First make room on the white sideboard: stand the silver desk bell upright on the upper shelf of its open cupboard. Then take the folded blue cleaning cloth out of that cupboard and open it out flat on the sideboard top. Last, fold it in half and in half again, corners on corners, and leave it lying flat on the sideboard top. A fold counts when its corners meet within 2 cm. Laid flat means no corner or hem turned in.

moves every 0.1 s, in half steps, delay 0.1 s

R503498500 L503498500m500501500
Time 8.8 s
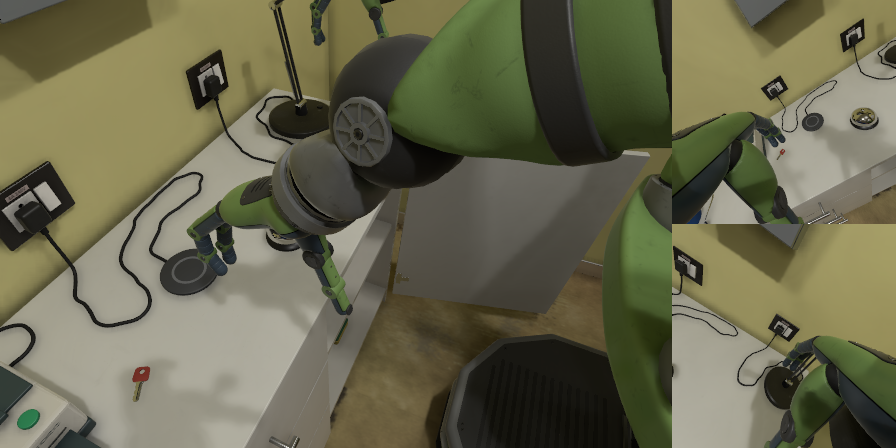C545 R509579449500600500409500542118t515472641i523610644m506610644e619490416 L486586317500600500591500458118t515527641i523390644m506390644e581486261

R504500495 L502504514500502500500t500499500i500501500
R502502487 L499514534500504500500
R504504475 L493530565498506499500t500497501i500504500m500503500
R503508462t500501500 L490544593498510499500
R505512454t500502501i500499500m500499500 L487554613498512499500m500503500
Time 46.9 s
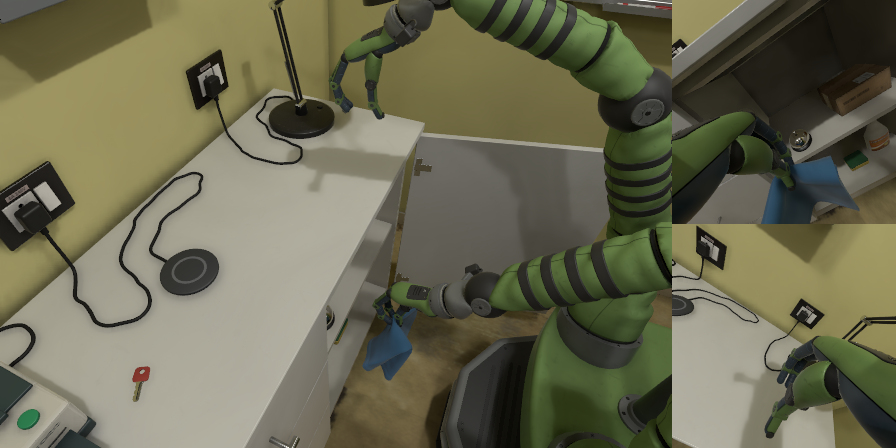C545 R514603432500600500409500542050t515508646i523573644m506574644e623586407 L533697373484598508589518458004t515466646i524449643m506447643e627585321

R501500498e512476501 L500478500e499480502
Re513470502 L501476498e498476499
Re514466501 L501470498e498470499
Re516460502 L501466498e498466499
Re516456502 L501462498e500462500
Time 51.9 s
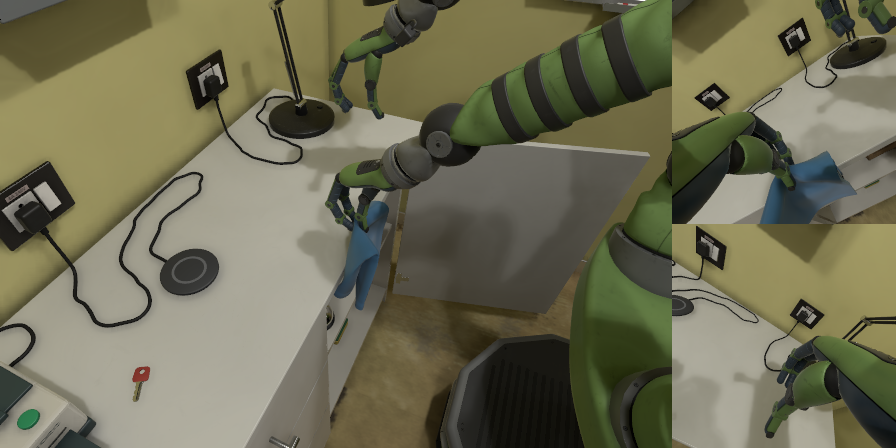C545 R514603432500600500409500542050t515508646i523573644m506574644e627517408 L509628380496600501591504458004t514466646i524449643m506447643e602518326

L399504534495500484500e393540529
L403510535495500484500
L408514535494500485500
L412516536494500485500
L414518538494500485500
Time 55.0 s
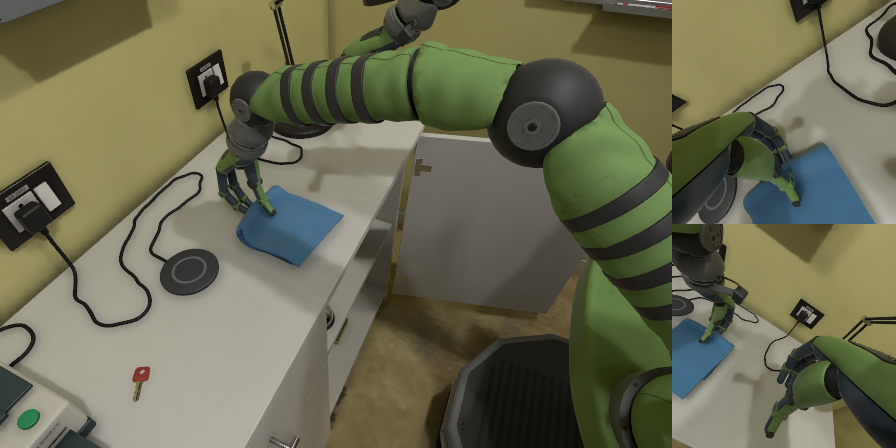C545 R514603432500600500409500542050t515508646i523573644m506574644e627517408 L464636398524597490588474460036t515485647i523433644m506434644e551554343

L500486500t500502500i500497500m500497500
L496464502500502500500
L500448503502512501500t500504500i500496500m500496500
L510444500503524502500
L524452498505538504500
L532464494506544505500
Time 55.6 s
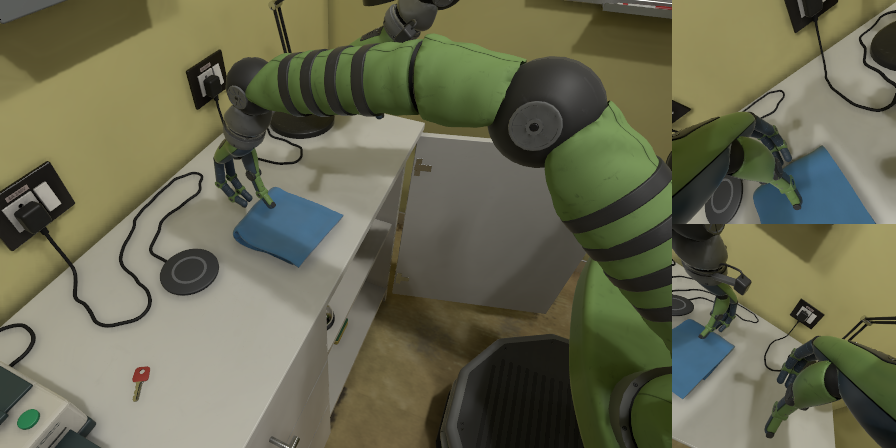C545 R514603432500600500409500542050t515508646i523573644m506574644e627517408 L463632399523597489587475457043t515488647i523430644m506430644e551553342

L538472493508548503500
L540478493508550503500
L540478493508550503500
L542478494508550503500
L540478493508550503500
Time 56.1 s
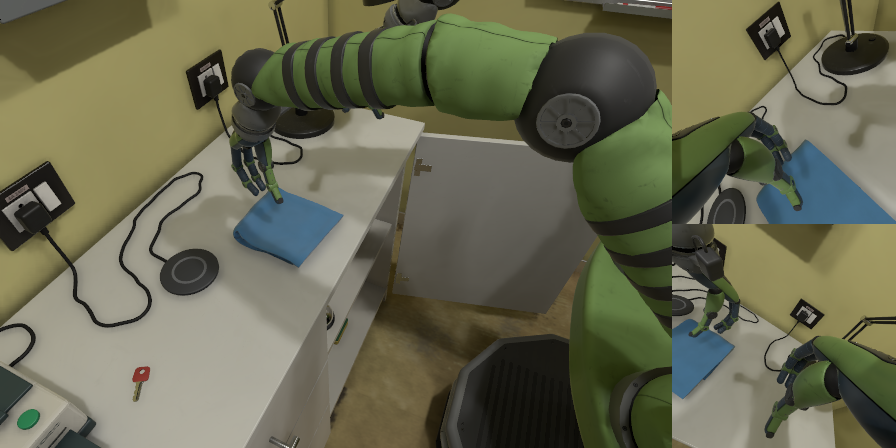C545 R514603432500600500409500542050t515508646i523573644m506574644e627517408 L470625398516598487568480429044t515489647i523430644m506429644e552544332

L540478493508550503500e495476456
L540478493508550503500
L540480493508550503500
L540480493508550503500
L540478493508550503500
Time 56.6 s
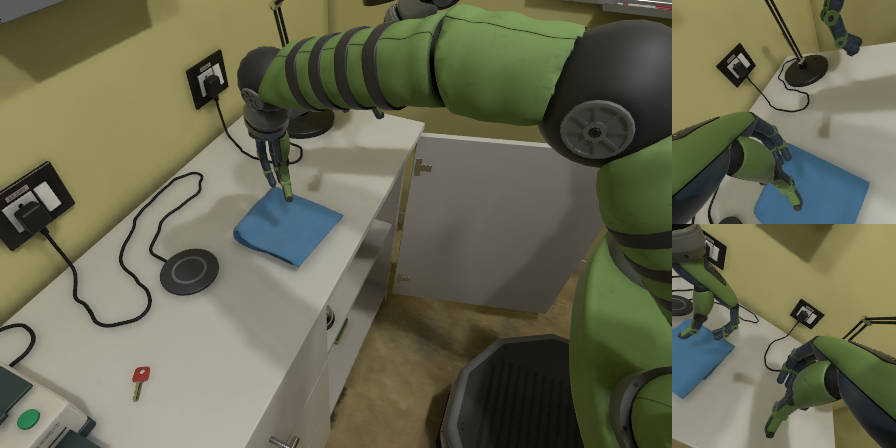C545 R514603432500600500409500542050t515508646i523573644m506574644e627517408 L476622397510599487544484411044t515489647i523430644m506429644e552538323

L542480491508552503500
L542478491508550503500
L542480491508550503500
L540480490506550502500
L536482492505544504500
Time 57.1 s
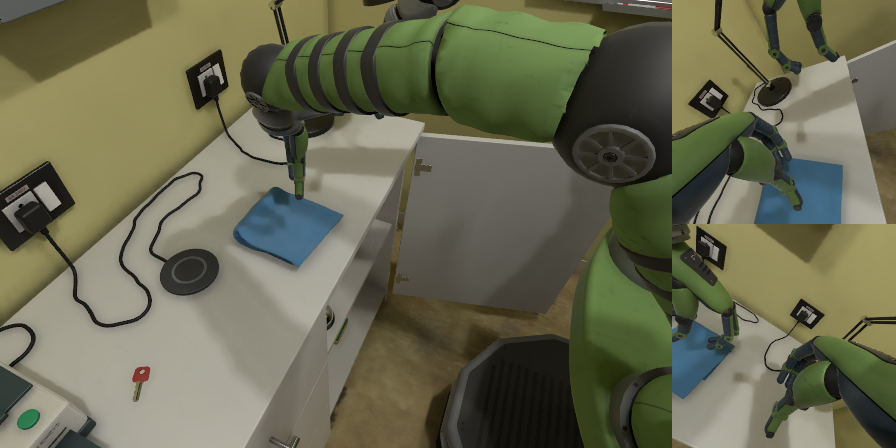C545 R514603432500600500409500542050t515508646i523573644m506574644e627517408 L484618395502600490508490401044t515489647i523430644m506429644e550536314

L529484495505536504500
L521488496503526502500
hold
hold
hold
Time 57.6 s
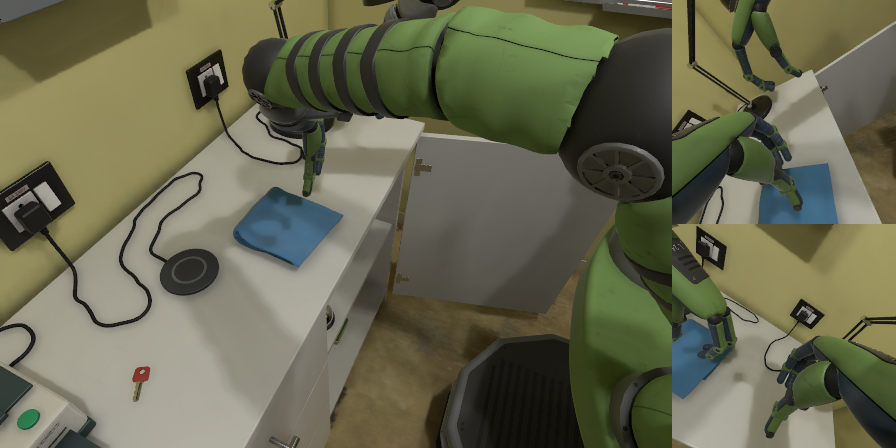C545 R514603432500600500409500542050t515508646i523573644m506574644e627517408 L489615395498600493484493401044t515489647i523430644m506429644e549535310

L503498500
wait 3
L513516500500510500500t500499500i500501500m500502500
L523536503500520500500t500497500i500503499m500502499
L539562505500534500500t500499500i500502500m500502500
L545578507500542500500t500499500
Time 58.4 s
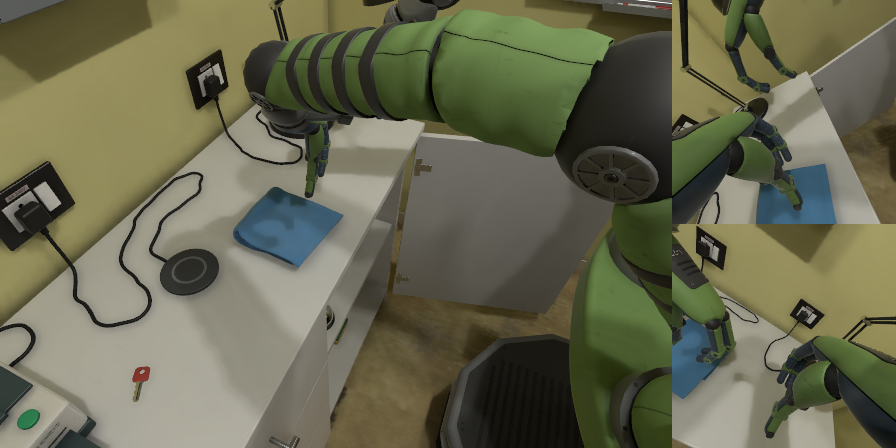C545 R514603432500600500409500542050t515508646i523573644m506574644e627517408 L491617395498600493479493402042t515488647i523431643m506431644e549536310

L542586507500540500500t500492500i500504499m500503499
L534586505500532500500t500499500i500502500m500502500
L523574503500520500500t500497501i500503500m500502500
L514558501t500501500i500500501
L506536499
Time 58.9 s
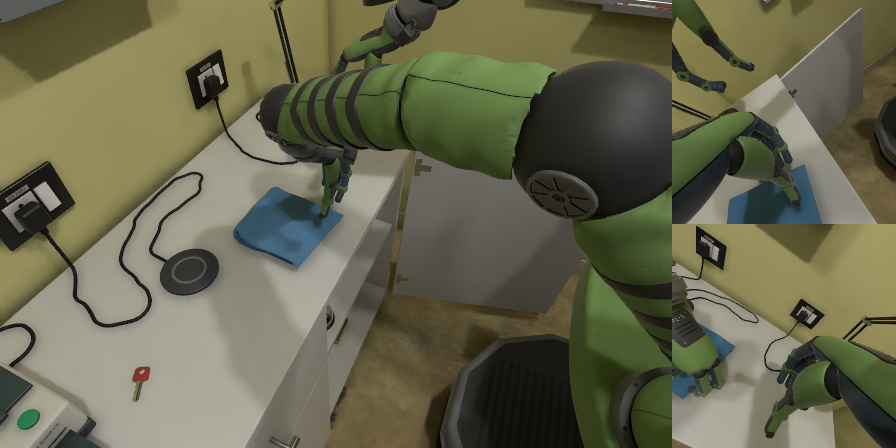C545 R514603432500600500409500542050t515508646i523573644m506574644e627517408 L498633396496600494457493410035t515484647i523434643m506434644e544541312

L503518500
hold
Lt500498500i500503500m500502500
Lt500496500i500505500m500505500
Lt500496500i500505500
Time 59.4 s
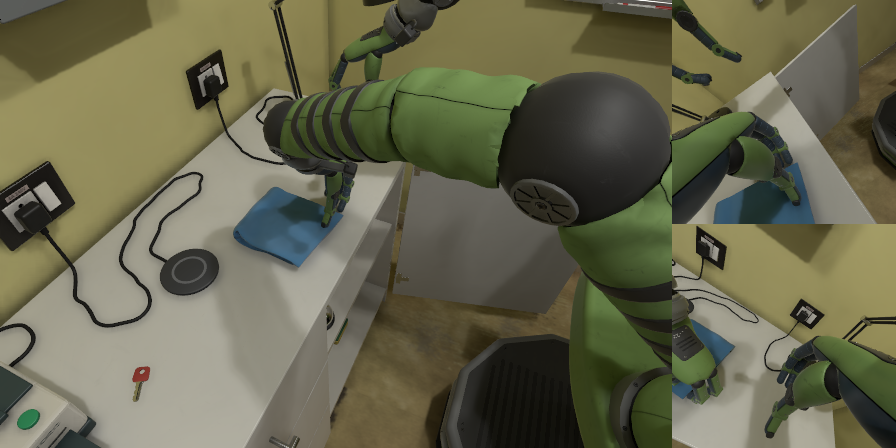C545 R514603432500600500409500542050t515508646i523573644m506574644e627517408 L498638396496600494456493411034t515483647i523435644m506435643e542543313

Lt500496500i500505500m500505500
Lt500495500i500505500m500505500
Li500506500m500505500
Lt500495500i500506500m500505500
Lt500495500i500506500m500505500
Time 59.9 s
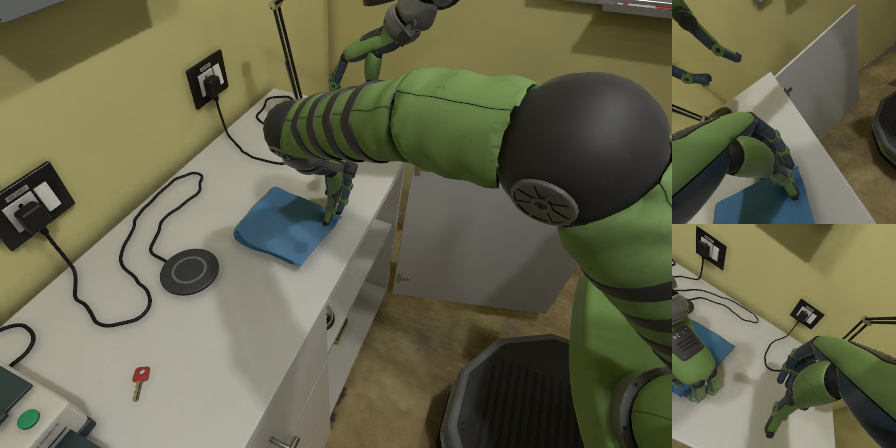C545 R514603432500600500409500542050t515508646i523573644m506574644e627517408 L498638396496600494456493411019t515477647i523444644m506443644e542543313

Li500506500m500505500
Lt500496500i500506500m500505500
Lt500496499i500506499m500505500
Li500507499m500505500
Lt501500500m500505500
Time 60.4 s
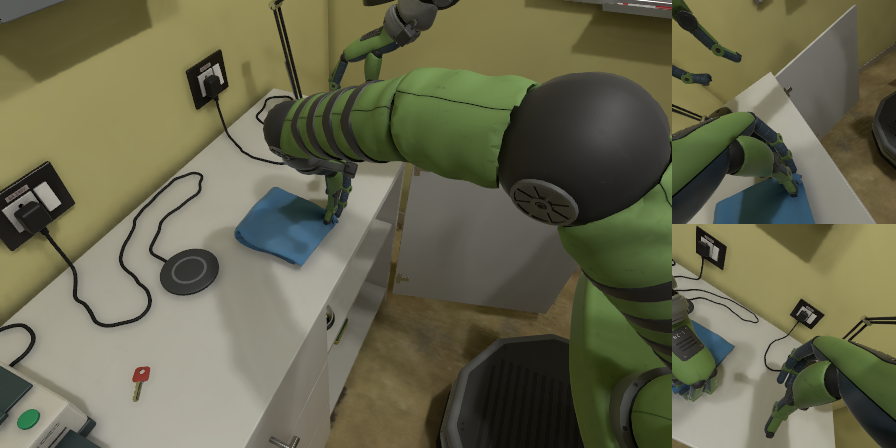C545 R514603432500600500409500542050t515508646i523573644m506574644e627517408 L498638396496600494456493411008t515474646i524451645m506451644e542543313

Lt501501500i498503498m500506499
Lm500507499
Lt501492500i497508497m500502498
Lt501478499i496516494m500505496
Lt502465496i494522489m499509493
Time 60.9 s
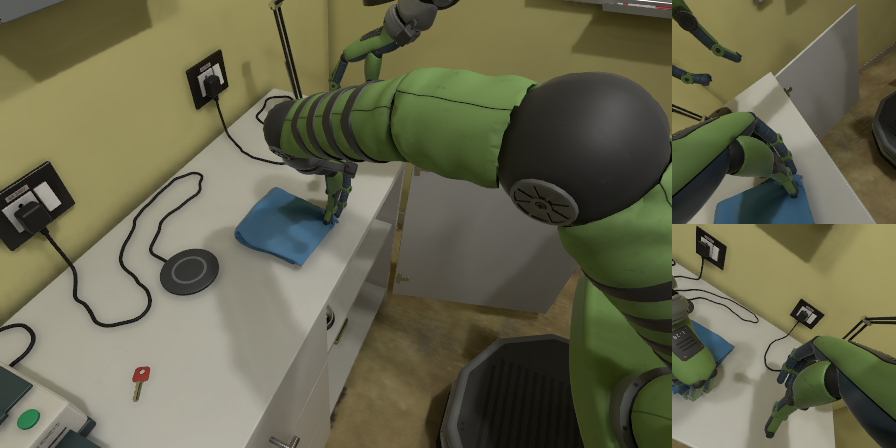C545 R514603432500600500409500542050t515508646i523573644m506574644e627517408 L498638396496600494456493411006t515475646i523453645m506456645e542543313

Lt504464495i494521488m499510494
Lt504464495m499511494
Li493518490m500512494
hold
hold
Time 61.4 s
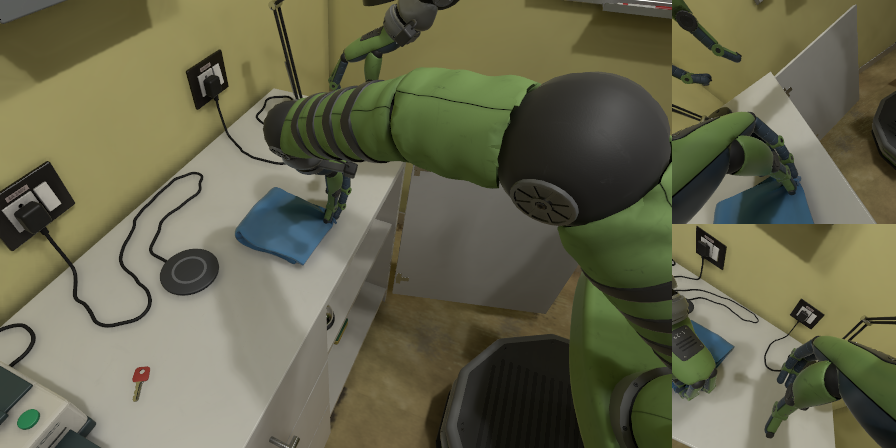C545 R514603432500600500409500542050t515508646i523573644m506574644e627517408 L498638396496600494456493411000t513471646i524458643m506455644e542543313

hold
R499504492500492500500 L495486494500496500500e506496502
R498510483500482497500 L486472489500490500500
R495518474499468494500 L478458486500486500500
R491522468498460493500 L473450482501482498500
R488526463498454493500 L467448480500480500500
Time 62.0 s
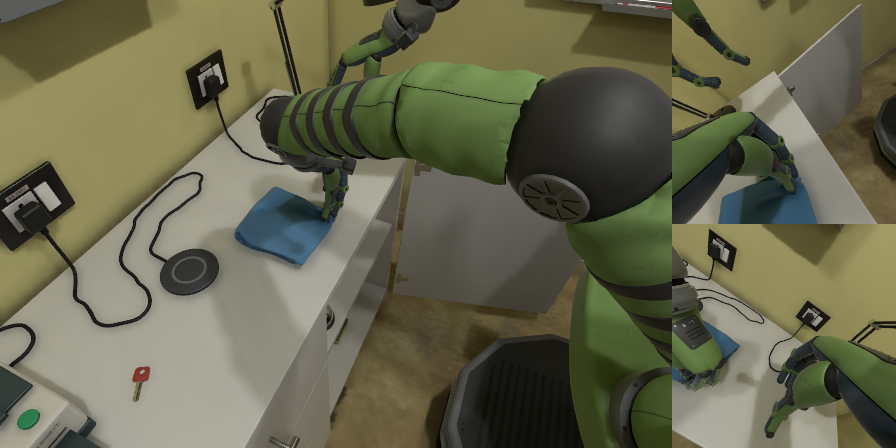C545 R513605430502600500406501535050t515508646i523573644m506574644e627517410 L497635395497600493459493409000t514471646i524458644m507455644e543541312

R487526460498452493500 L464448478500478500500
R485530456498450496500t500504501i500498500m500498500 L457452477500476500500
R485532454498450496500t500502500m500497500 L453454477500474500500
R481536448497450498500t500503500m500499499 L444460475500470500500
R480540444498450499500t500510501i500493499m500496499 L439468474500468500500
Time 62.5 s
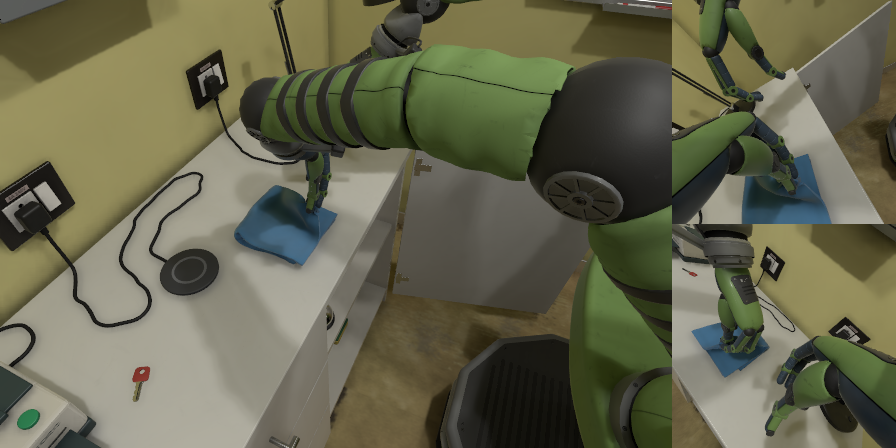C545 R511611423506600501400506503046t515510647i523572644m506572644e623521418 L489625391498600493473493404000t513471646i524458644m507455644e545539309

R478542440498450499500t500503500i500496500m500497500 L435472473500466500500
R478542440500450500500t500507501i500496499m500497500 L432476474500466500500
R479544439500450500500t500500499i500499501 L432476474500466503500
R479542441499452502500t500501500i500499500 L435478476500468503500
R483536450499460502500t500508500i500495499m500497499 L446480479500474503500
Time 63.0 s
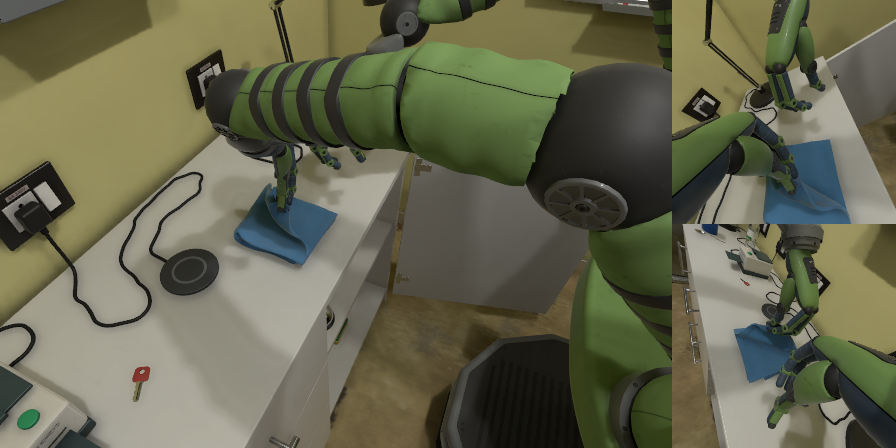C545 R507618413507600503404508473034t515518647i523567643m506568643e614527423 L478620387500600493493493400000t513471646i524459643m507454644e544539308

R486528462499468502500t500501500i501500500m500500501 L456484485500480500500
R491514476499480502500t500506500i500496499m500498500 L473490489500486500500
Rt500496500i500501501m500498501
hold
Rm500499500 Li493518489
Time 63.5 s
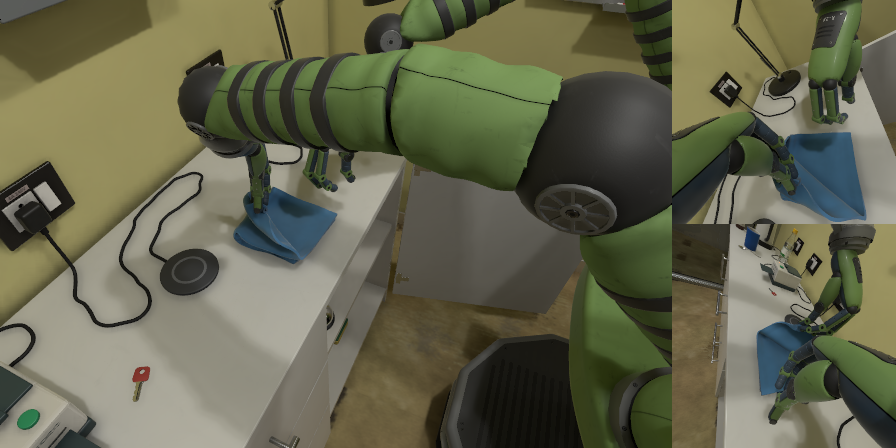C545 R503624404506600504413507450027t515522647i523563643m506565643e609532427 L468618383501600493509493401000t513471646i524459643m507454644e543541309

R503500500
hold
R501500498500498500500
R496504495500490500500
R492508491500480500500
R484516485500468500500
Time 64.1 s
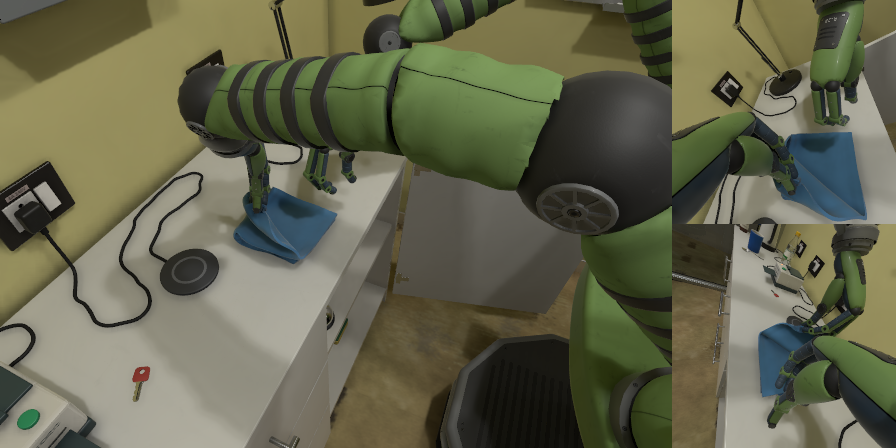C545 R503625404506600504414507449031t515518647i523564644m506564644e608532427 L468617383500600493510493401000t513471646i524459643m507454644e543541309

R479520481500460500500
R474524478500454500500
R474528478500452500500
R477538480500458500500
R482548484500464500500
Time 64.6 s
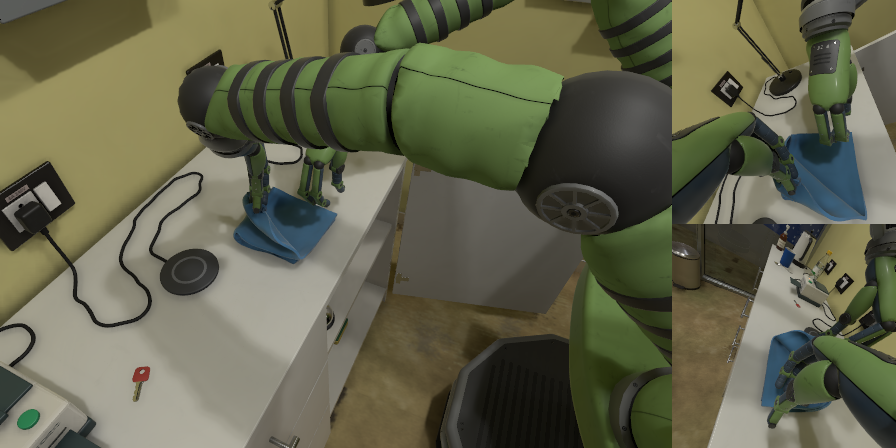C545 R498630400505600505433507426031t515518647i523564644m506564644e600540431 L468618383500600493510493401000t513471646i524459643m507454644e543541309

R490552490
R495548494
R500532497500494500500
hold
hold
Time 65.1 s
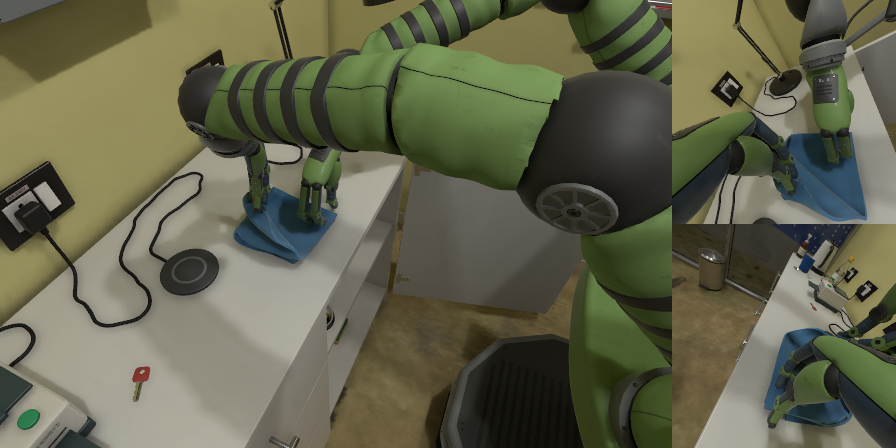C545 R496639399504600506443507418031t515518647i523564644m506564644e594548433 L468618383500600493510493401000t513471646i524459643m507454644e543541309

Rt500501500i500497500m500498500
Rt500504500i500495500m500495500
Ri500495500
Rt500504500i500495500m500495500
Rt500503499i500495500m500495500
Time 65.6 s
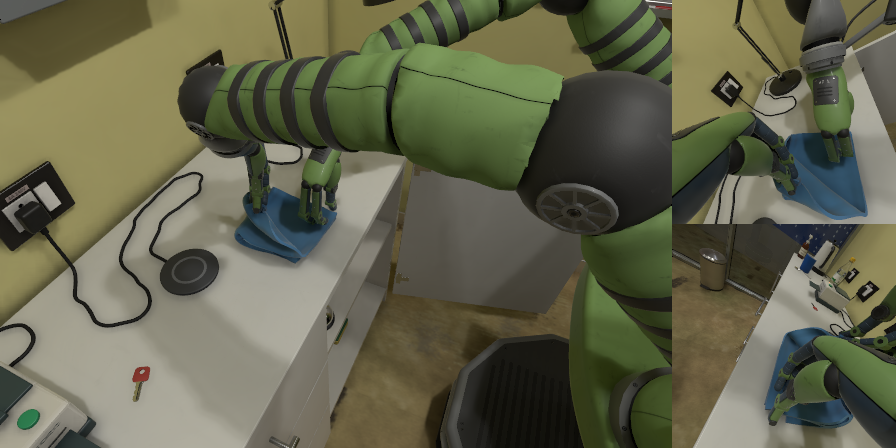C545 R496639398504600506443507418023t515521647i523559644m506560643e593548433 L468618383500600493510493401000t513471646i524459643m507454644e543541309

Rt500503499i500495500m500495500
Rt500504500i500494500m500495500
Rt500505500i500494500m500495500
Rt500505500i500494500m500495500
Ri500494500m500495500
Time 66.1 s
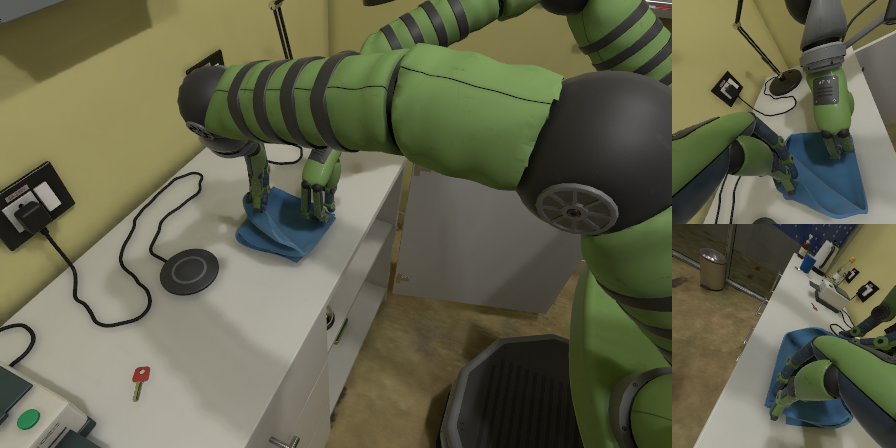C545 R496639398504600506443507418008t515527647i523551644m506552644e593548433 L468618383500600493510493401000t513471646i524459643m507454644e543541309

Rt500504500i500494500m500495500
Rt500504499i500494499m500495500
Ri500494499m500494500
Rt500505499m500494499
Rt500507500i498494497m500497498
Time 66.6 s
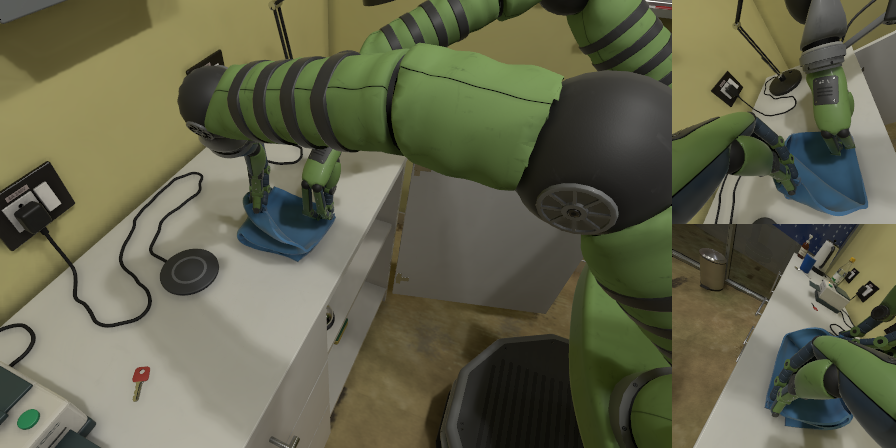C545 R496639398504600506443507418000t515531646i524544645m506545645e593548433 L468618383500600493510493401000t513471646i524459643m507454644e543541309

Rt501520498i495487493m499493495
Rt502533495i493481490m499490494
Rt503536494i494483491m499489494
Rt504535493i494484491m499488493
Rm499486492
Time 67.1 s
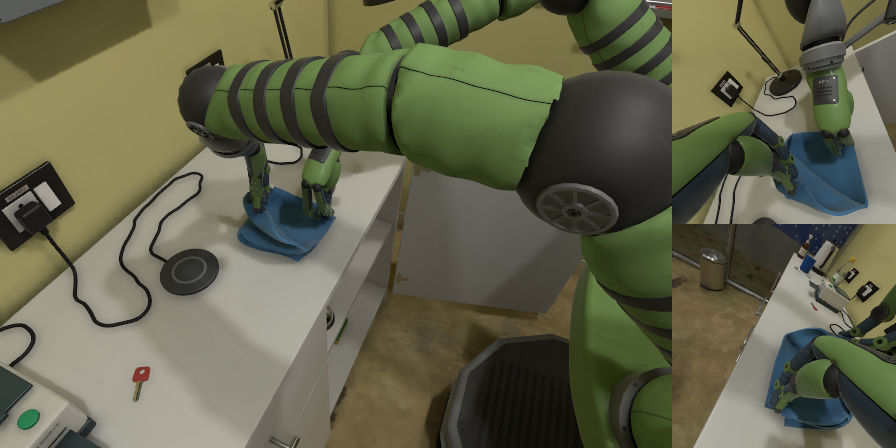C545 R496639399504600506443507418000t512537646i522538642m506546645e593548433 L468618383500600493510493401000t513471646i524459643m507454644e543541309

Rt506531493m499485493
Ri494487492
hold
Ri494487492
hold
R502498501i494488492
R502484501t503520496i497494495m500490494
R502468501t502507499i499501499m500495497
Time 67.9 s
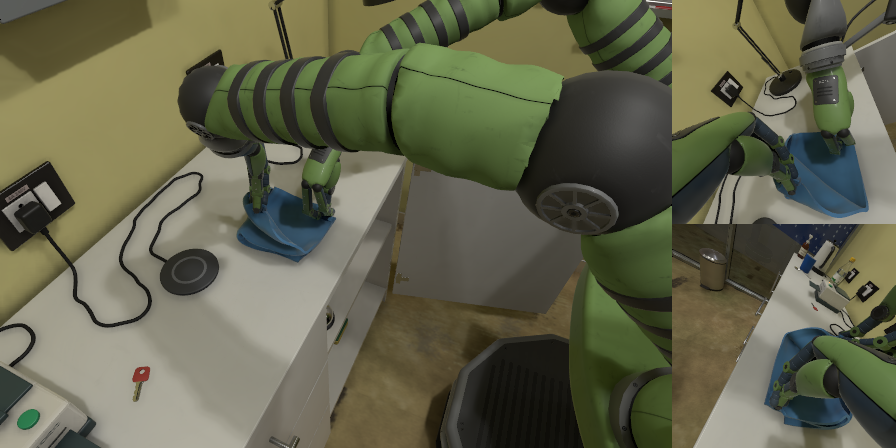C545 R496639399504600506443507418000t513541646i523536642m506545645e593548433 L468618383500600493510493401000t513471646i524459643m507454644e543541309

R502456501t502492501i501512502m500506499
R503454502t502496500i501508502m499500498 L502494497
R502462507t502490501i501510502m500503499 L507476490502492501500
R504474511t502493500i500505501m500499499 L513454482504484501500
R505478516t502489501i500509501m500505499 L519424472508472503500
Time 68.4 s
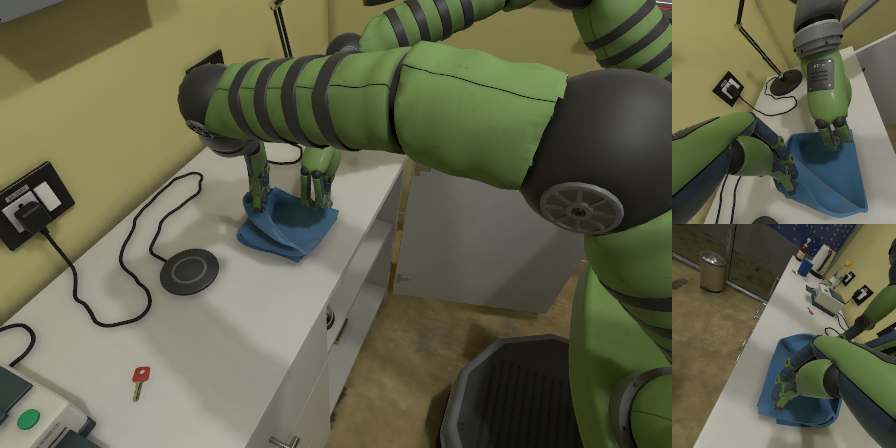C545 R496632399504600506443507418000t513539645i523545643m506550644e595546433 L468617383500600493510493401000t513471646i524459643m507454644e543540308

R506478522t500497500i500503500m500501499 L522406464509466504500
R505476526t500493500i500507500m500506500 L526392459509462504500
R507474530t500497500i500503500m500502500 L529388459510460503500e577436458
R505470534498502499500t500492500i500507500m500507500 L530388457510458503500
R505468536497502498500t500496500i500502500m500502500 L533390457510458503500
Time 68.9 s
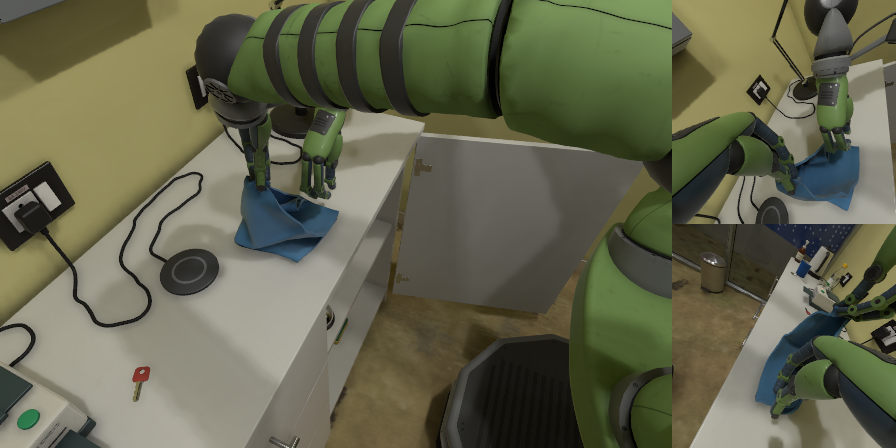C545 R497628404504600506443507418012t515528646i523556644m506555643e597545434 L472598376499600500534500406000t513471646i524459643m507454645e555528300

R504468538495502496500t500492500i500506500m500507500 L540396457509456504500t505464495
R501468538494502495500t500496500i500502500m500502500 L545404457509456504500
R498470536490502493500t500492500i500507500m500507500 L554414455508456506500
R496472532489502492500t500492500i500507500m500507500 L561422456508456506500
R495478526487502490500t500493500 L567434458508458506500
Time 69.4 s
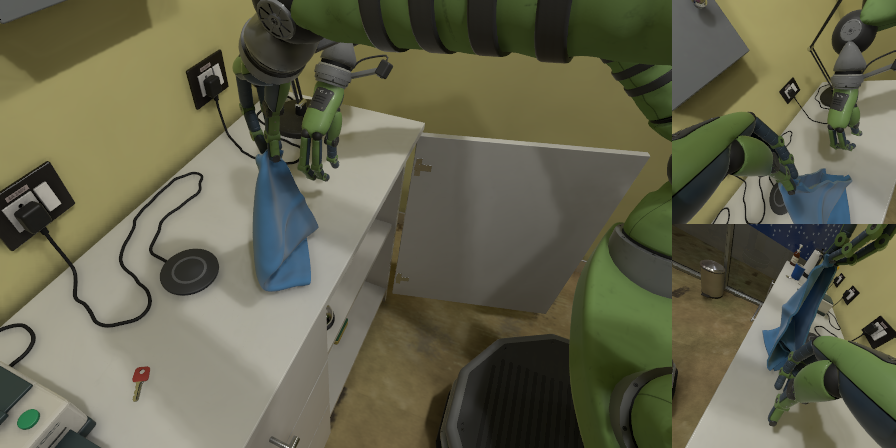C545 R497622411507600502442506418030t515518647i523564644m506564643e598546437 L480579368495600505560507420000t512470647i524459643m507453645e572518290

R496480522484504491500 L571442459507458508500t505465494
R495484516484504491500 L575450461505460506500
R495490516487504490500 L576456462505460506500
R494494515489502492500 L575460464504460505500
R495496514490502493500 L574460466504460505500i493518490
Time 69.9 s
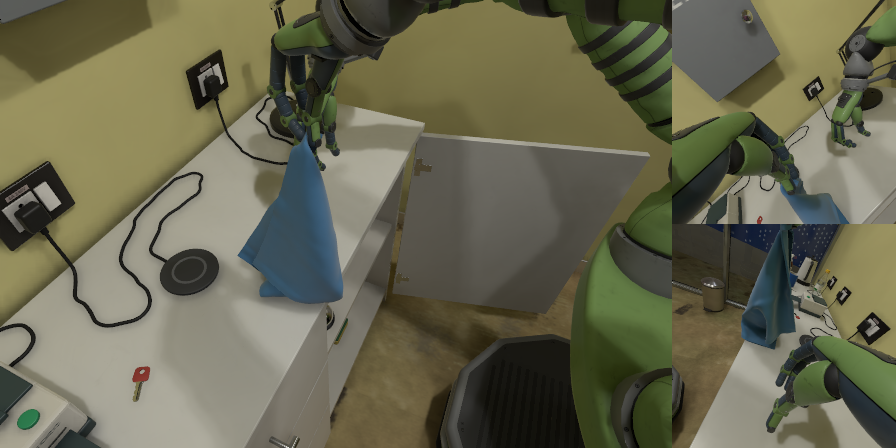C545 R496618414513599492441502419039t515513647i523568644m506568643e595550439 L494568360489599508579514440000t512471646i524459643m507453645e587513275

R497496510492502494500 L565464471504464505500m498514493
R498496509 L552468474504470505500
L535478484m499514492
R500498503
hold
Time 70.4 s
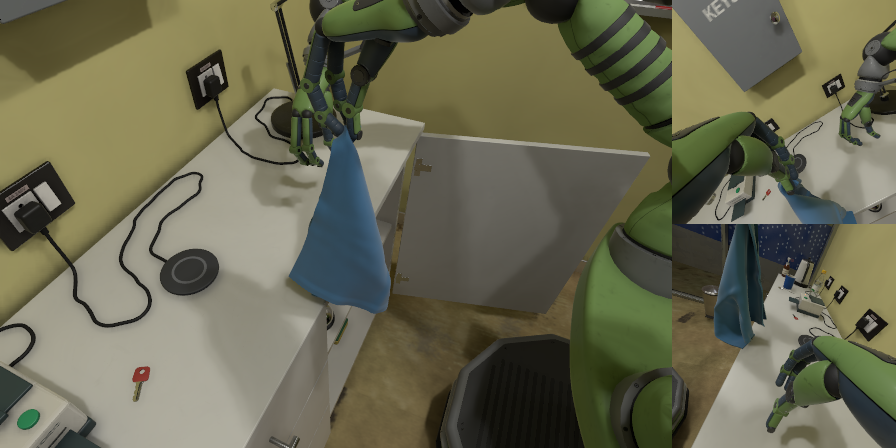C545 R495617415516598488440500420039t515513647i523568644m506568643e592554440 L504562355484598507589518458000t512470646i524460643m506454645e591515261

L504496501500498500500t505464494
Lm499514492
hold
hold
hold
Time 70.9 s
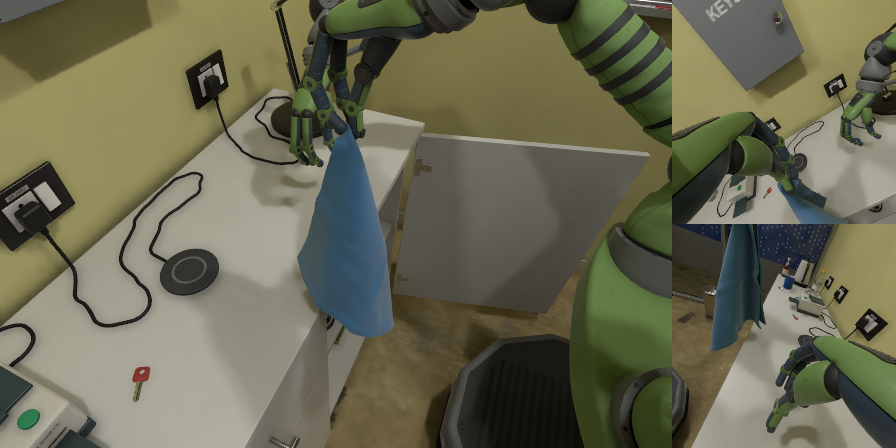C545 R495617416517598488440500420039t515513647i523568644m506568643e592554440 L504562355484598507590518459000t511470646i524460643m505454645e591515260

hold
L504500501
hold
hold
hold
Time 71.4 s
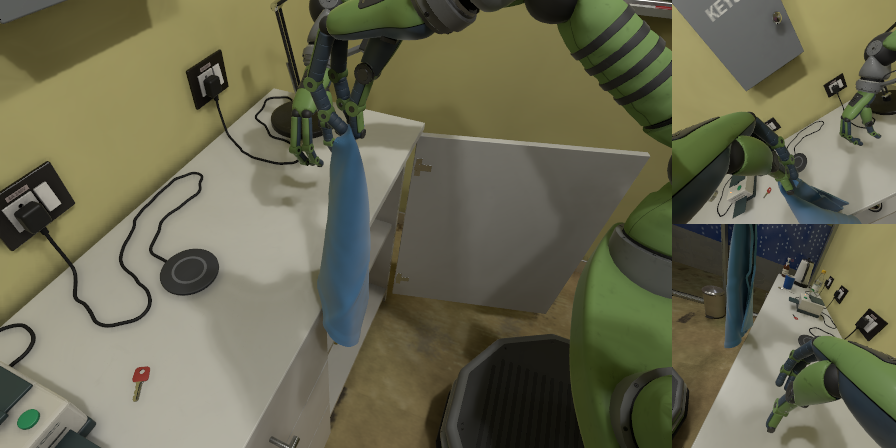C545 R495617416517598488440500420039t515513647i523568644m506568643e592554440 L504562355484598507590518459000t511470646i524460643m505454645e591515260

hold
hold
hold
hold
hold
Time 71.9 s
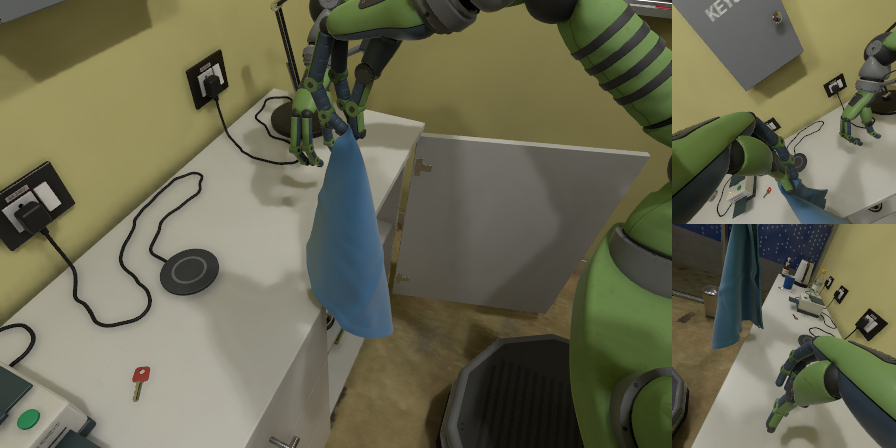C545 R495617416517598488440500420039t515513647i523568644m506568643e592554440 L505562355484598507590518459000t511470646i524460643m505454645e591515260

hold
hold
hold
hold
hold
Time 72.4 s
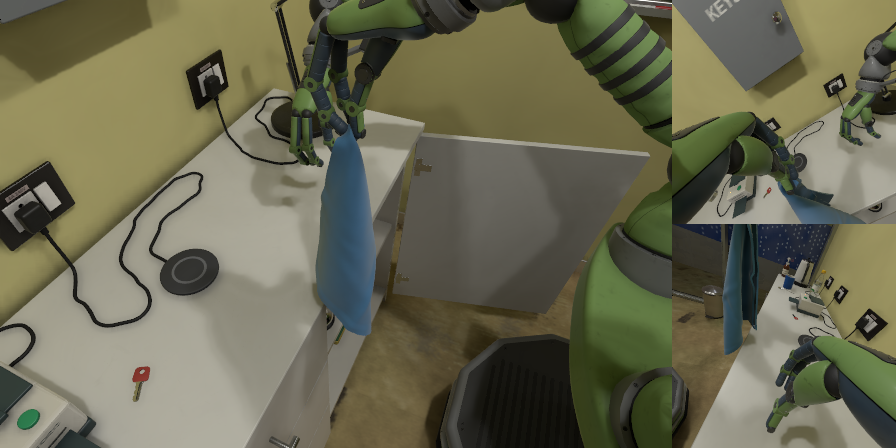C545 R495617416517598488440500420039t515513647i523568644m506568643e592554440 L505562355484598507590518459000t511470646i524460643m505454645e591515260

hold
hold
hold
hold
hold
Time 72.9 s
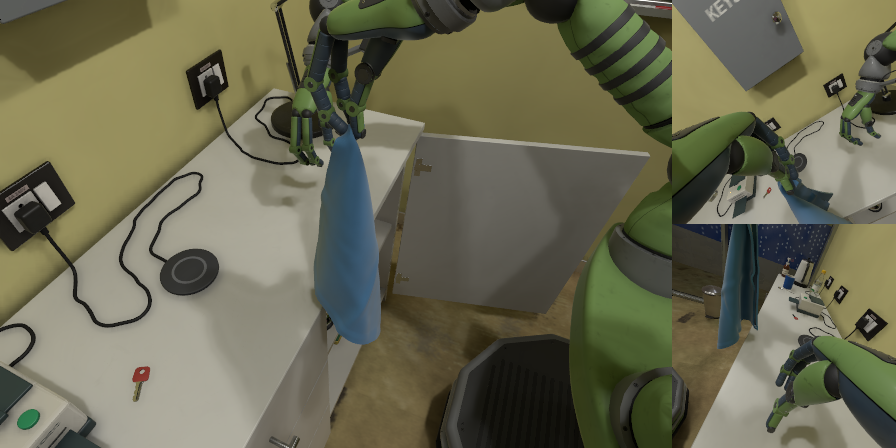C545 R495617416516598488440500420039t515513647i523568644m506568643e592554440 L505562355484598507590518459000t511470646i524460643m505454645e591515260

hold
hold
hold
hold
hold
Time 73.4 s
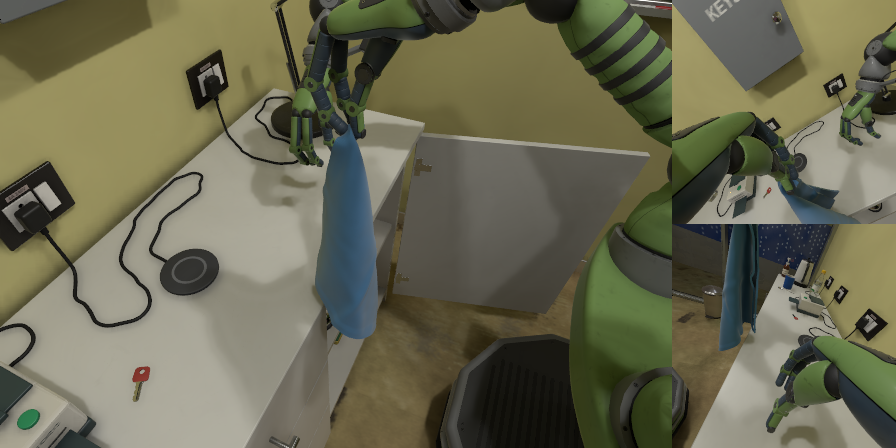C545 R495617416516598488440500420039t515513647i523568644m506568643e592554440 L505562355484598507590518459000t511470646i524460643m505454645e591515260

hold
hold
hold
hold
hold
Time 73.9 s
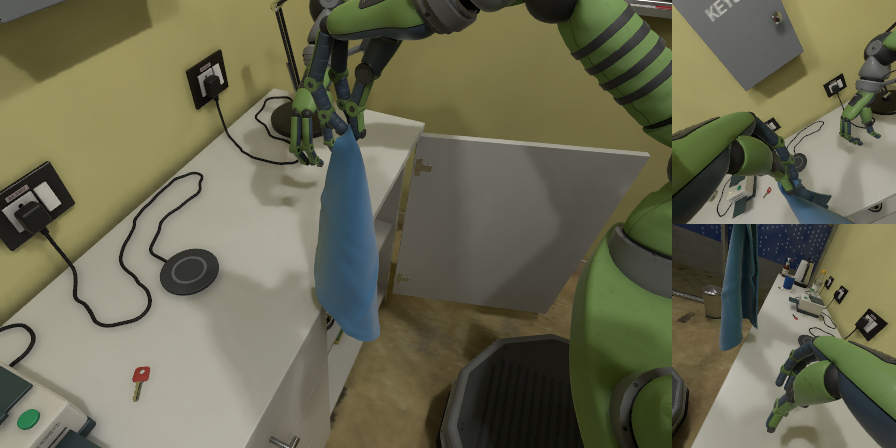C545 R495617416516598488440500420039t515513647i523568644m506568643e592554440 L505562355484598507590518459000t511470646i524460643m505454645e591515260

hold
hold
hold
hold
hold
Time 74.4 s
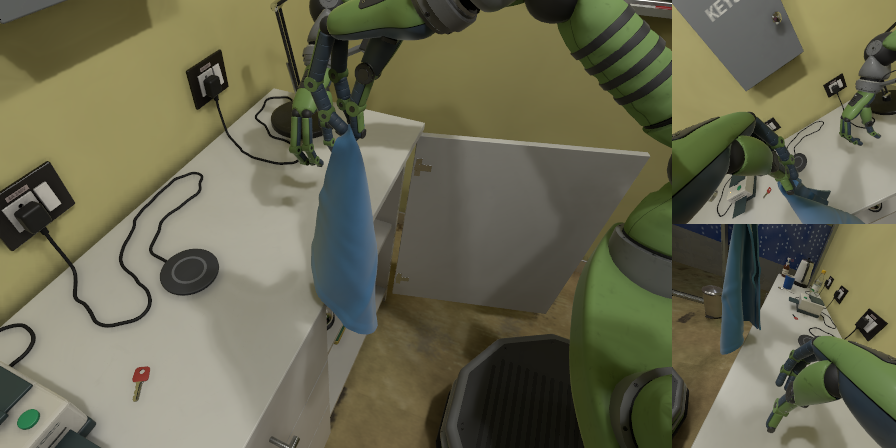C545 R495617416516598488440500420039t515513647i523568644m506568643e592554440 L505562355484598507590518459000t511470646i524460643m505454645e591515260

hold
hold
hold
hold
hold
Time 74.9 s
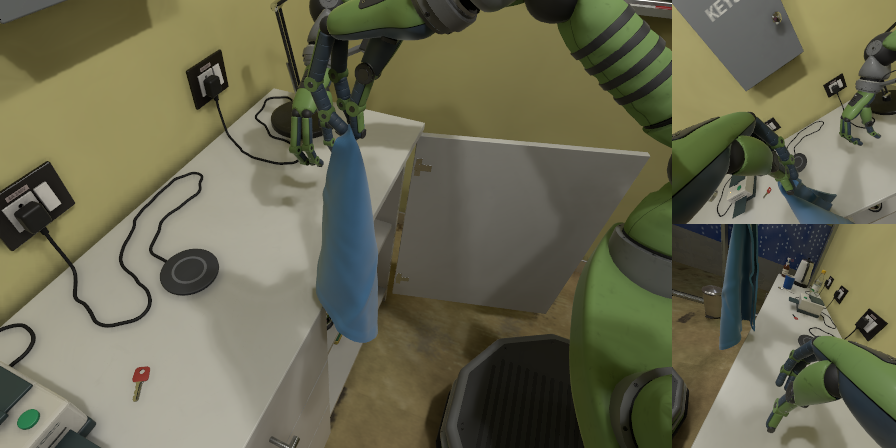C545 R495617416516598488440500420039t515513647i523568644m506568643e592554440 L505562355484598507590518459000t511470646i524460643m505454645e591515260

hold
hold
hold
hold
hold
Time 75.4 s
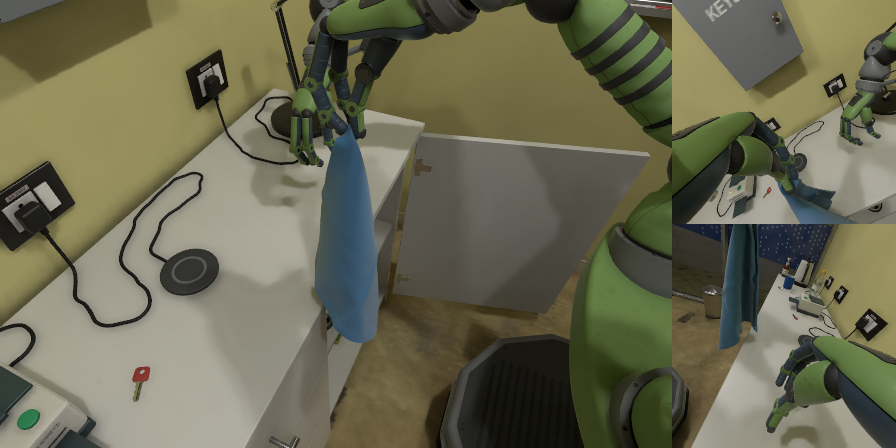C545 R495617416516598488440500420039t515513647i523568644m506568643e592554440 L505562355484598507590518459000t511470646i524460643m505454645e591515260

hold
hold
hold
hold
hold
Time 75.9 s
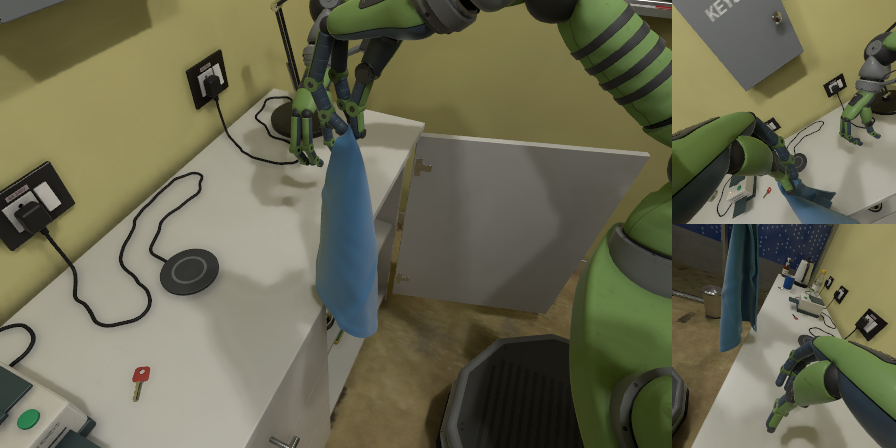C545 R495617416516598488440500420039t515513647i523568644m506568643e592554440 L505562355484598507590518459000t511470646i524460643m505454645e591515260

hold
hold
hold
hold
hold
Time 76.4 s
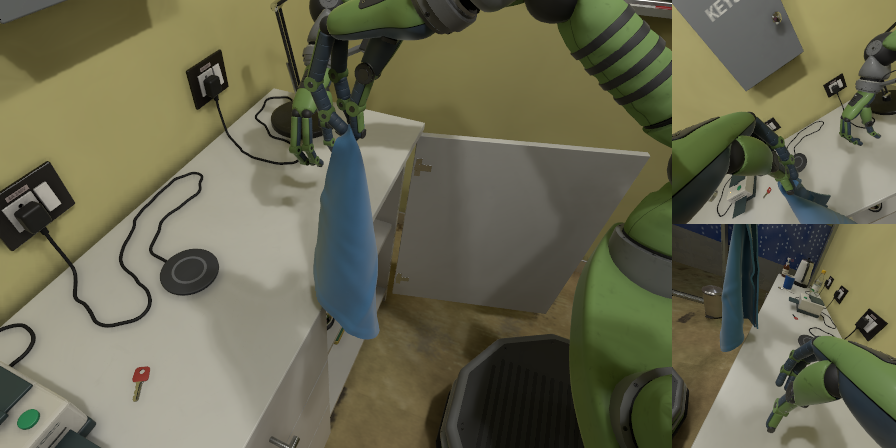C545 R495617416516598488440500420039t515513647i523568644m506568643e592554440 L505562355484598507590518459000t511470646i524460643m505454645e591515260

hold
hold
hold
hold
hold
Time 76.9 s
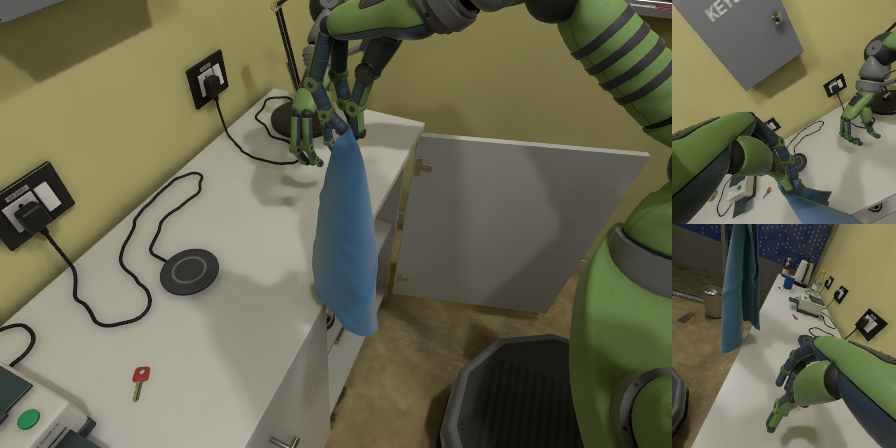C545 R495617416516598488440500420039t515513647i523568644m506568643e592554440 L505562355484598507590518459000t511470646i524460643m505454645e591515260

hold
hold
hold
hold
hold
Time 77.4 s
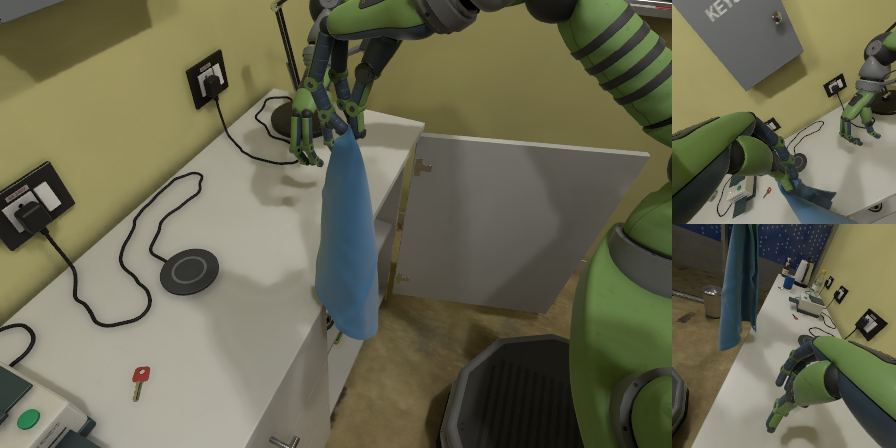C545 R495617416516598488440500420039t515513647i523568644m506568643e592554440 L505562355484598507590518459000t511470646i524460643m505454645e591515260

hold
hold
hold
hold
hold
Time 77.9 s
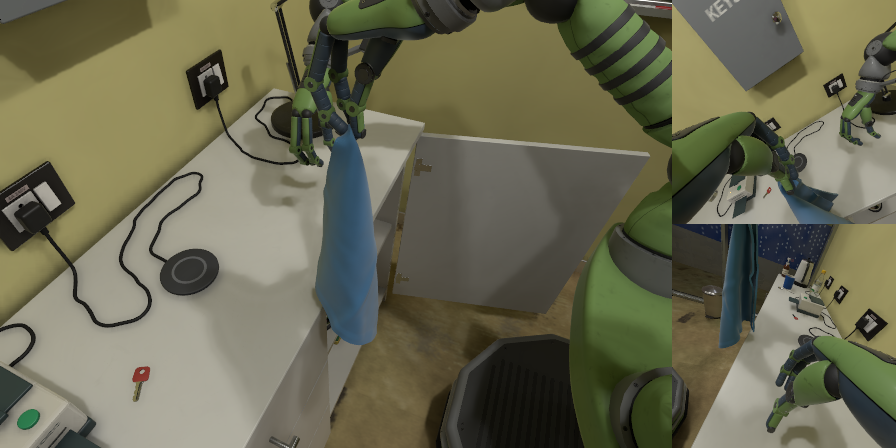C545 R495617416516598488440500420039t515513647i523568644m506568643e592554440 L505562355484598507590518459000t511470646i524460643m505454645e591515260

hold
hold
hold
hold
hold
